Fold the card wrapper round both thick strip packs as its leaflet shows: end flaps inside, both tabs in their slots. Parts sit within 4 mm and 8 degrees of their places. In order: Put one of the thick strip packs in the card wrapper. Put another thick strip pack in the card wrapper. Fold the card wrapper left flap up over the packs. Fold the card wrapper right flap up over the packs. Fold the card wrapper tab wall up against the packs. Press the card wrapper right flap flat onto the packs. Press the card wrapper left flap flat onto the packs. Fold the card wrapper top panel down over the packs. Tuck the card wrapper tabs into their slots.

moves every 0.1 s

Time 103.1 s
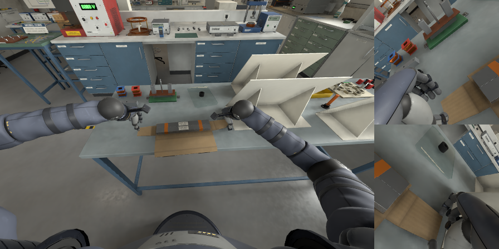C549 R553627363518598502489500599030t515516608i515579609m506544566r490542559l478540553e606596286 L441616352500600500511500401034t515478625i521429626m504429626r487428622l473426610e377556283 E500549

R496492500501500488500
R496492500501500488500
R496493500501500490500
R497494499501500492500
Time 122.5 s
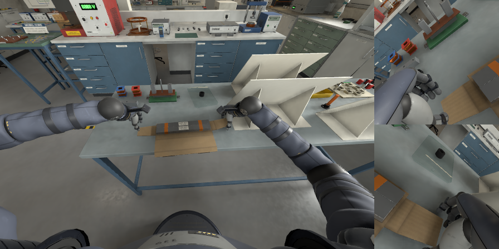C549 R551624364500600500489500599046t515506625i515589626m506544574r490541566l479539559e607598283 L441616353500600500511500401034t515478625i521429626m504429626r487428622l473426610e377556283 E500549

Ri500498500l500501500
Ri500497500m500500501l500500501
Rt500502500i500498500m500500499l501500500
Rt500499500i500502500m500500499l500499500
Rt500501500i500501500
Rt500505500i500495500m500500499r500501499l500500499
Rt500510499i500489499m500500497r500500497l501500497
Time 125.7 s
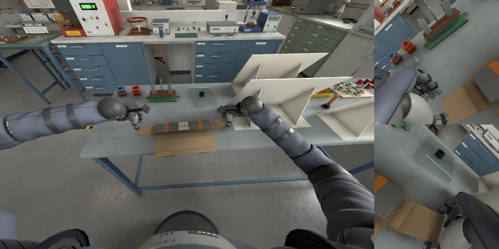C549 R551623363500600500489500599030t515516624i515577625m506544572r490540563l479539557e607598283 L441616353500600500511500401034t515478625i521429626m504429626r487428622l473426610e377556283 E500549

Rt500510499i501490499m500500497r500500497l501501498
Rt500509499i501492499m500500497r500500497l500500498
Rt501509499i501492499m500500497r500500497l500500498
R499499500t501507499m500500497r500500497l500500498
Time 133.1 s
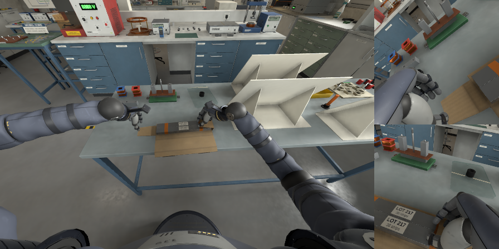C549 R516621360451587495489500599008t515530624i515563625m507543574r490540566l479539560e593610282 L441616353500600500511500401034t515478625i521429626m504429626r487428622l473426610e377556283 E500549

hold
hold
hold
R499499500
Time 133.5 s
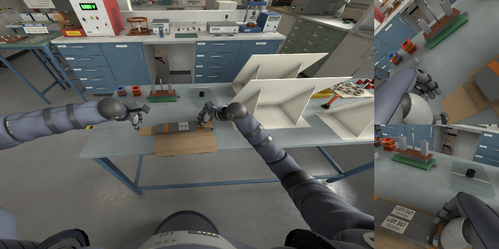C549 R516621360451587495489500599008t515530625i515563625m507543574r490540566l479539560e593610282 L441616353500600500511500401034t515478625i521429626m504429626r487428622l473426610e377556283 E500549

R498499500
R497498500t499499499
R496497499
R496498499
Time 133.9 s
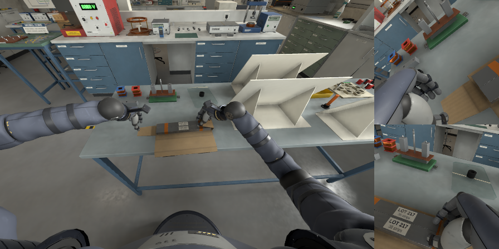C549 R514620360451587495489500599009t514530624i515563625m507543574r490540566l479539560e592610283 L441616353500600500511500401034t515478625i521429626m504429626r487428622l473426610e377556283 E500549

R495498499
R495499499t501501500
R496499499
hold
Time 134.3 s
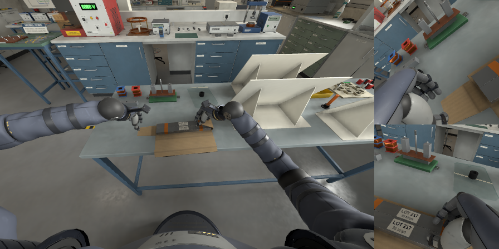C549 R513619359451587495489500599008t515530624i515563625m507543574r490540566l479539560e591611284 L441616353500600500511500401034t515478625i521429626m504429626r487428622l473426610e377556283 E500549

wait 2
Lt500501500i500498500m500500499
Lt500508501i499490501m501508495r500506498l500501499
Lt500520501i497477501m501522478r501519486l503515495
Lt500528500i495474500m502527459r502530466l506530481
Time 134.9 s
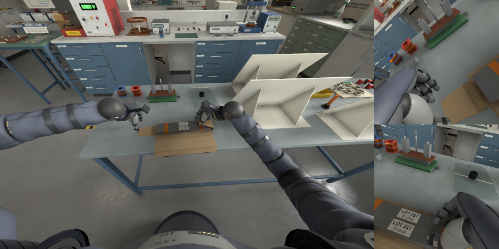C549 R513619359451587495489500599008t515530624i515563625m507543574r490540566l479539560e591611284 L441616353500600500511500401047t515491626i519412627m504446611r488442613l475436607e377556283 E500549

Lt500524498i495477497m502518460r503525453l506531463
Lt500516497i497487497m502506476r501511462l502519460
Lm500501491r501502479l501505471
Lm500500495l501500490
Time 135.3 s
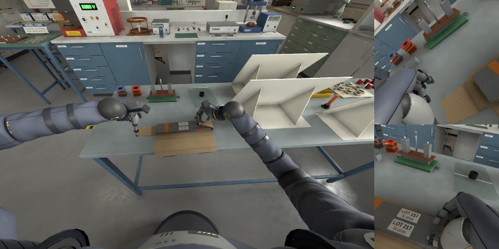C549 R513619359451587495489500599008t515530624i515563625m507543574r490540566l479539560e591611284 L441616353500600500511500401070t515511623i515396624m506458578r490460568l478462563e377556283 E500549

Lm500499496l501500498
Lr500500498l501500498
R498498500500500499500t500491500i500509500 Lt500492501i500508501l500499497
R495494499500500497500t500486500i500514500 L500502500t501489501i500512501
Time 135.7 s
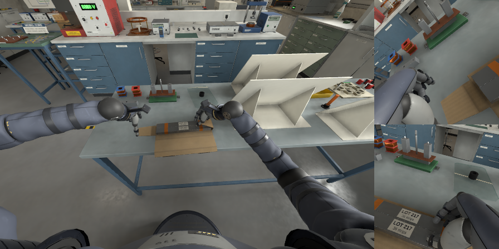C549 R512619359451587495489500599010t515529624i515565625m507543574r490540566l479539560e590610284 L441616353500600500511500401068t515510624i515398625m506457575r490460566l479461561e377556283 E500549

R492491497501500496500 L499503499t500486501i500512501
R491488497501500495500 L499504499t500489497i500507499
R491489495500500494500 L499504499t500489490i500508489
R492492493501500494500 L500504499t500491490i499508490
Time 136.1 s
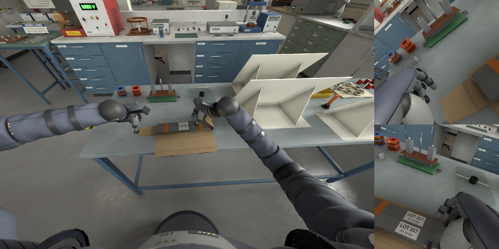C549 R509615358458591496489500599028t515517624i515577625m506543574r490540566l479539560e587608289 L441618352500600500511500401043t515493621i515413624m506457575r490460566l479461560e377557283 E500549

R495495490502500494500 L500505499t500491499i500506502m500500498r500499499l500500499
R497495485504500493500 L500506500t500500499i500499499m499500500r500499500l501500500
R497496482505501493500 L499506500t500499497i501502497m499500500
R498497479506501493500 L499505499t500491495i501511494m500500499r500500499l500500499
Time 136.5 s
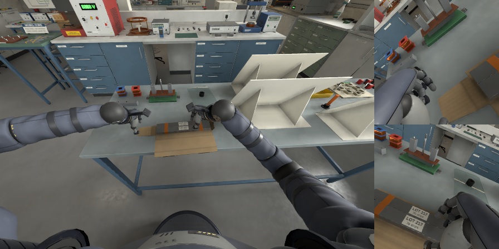C549 R507613351469595502490494599029t515516624i515577625m506543574r490540566l479539560e586608290 L441621352500600499511500401034t515487615i515419617m506457574r490459566l479461560e377558283 E500549

R498498477506500493500 L499505499t501481495i502519495m501500497r500500497l500500497
R499499477506500493500 L499506499t500501498i500498498m501500500r500500501l500501500
R499500477507501493500 L499507500t500501501i500498500m500500499r499500500l500500499
R499501478506501493500 L499507501t499513499i498488497m500500502r500500502l500500502
